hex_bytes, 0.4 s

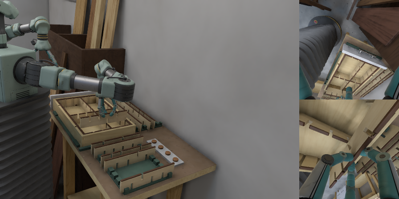R -170 593 1243, 12 97 -22, 54 -25 -80, 22, tips 0 2 139, 21 19 147, -20 19 148. L -616 450 1577, 0 100 0, 0 0 100, 142, tips 0 109 127, 95 -55 129, -95 -55 129. Base. Camera 715, 4 37 93, 99 -11 0

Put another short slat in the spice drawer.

8087FE816800800800DEF800800800800800800800800800800800800800800800000800800800800800800800800800800800800
